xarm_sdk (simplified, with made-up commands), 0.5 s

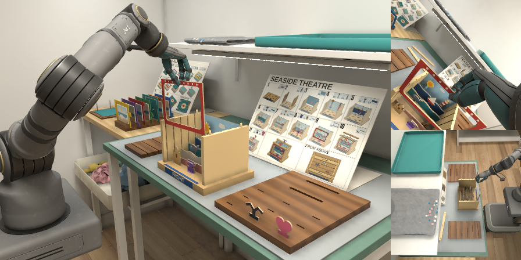R 475 20 298, 20 1 -98, 98 7 20, 0, tips 13 37 103, 17 48 105, 3 48 104. Base. Camera -33 -779 445, 55 78 -29, 81 -58 -2
arm.set_servo_cartesian([475.3, 20.3, 298.0, 168.4, 0.3, 94.2])
arm.set_gripper_position(0)
arm.move_thumb(13.0, 37.1, 102.9)
arm.move_index(16.7, 47.8, 105.2)
arm.move_middle(3.1, 47.7, 104.3)
base.move(0.0, 0.0, 0.0)

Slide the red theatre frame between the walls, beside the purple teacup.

arm.set_servo_cartesian([474.4, 10.9, 294.7, 168.2, -0.9, 93.8])
arm.move_thumb(13.2, 47.4, 98.7)
arm.move_index(16.6, 40.5, 102.5)
arm.move_middle(3.4, 44.1, 103.0)
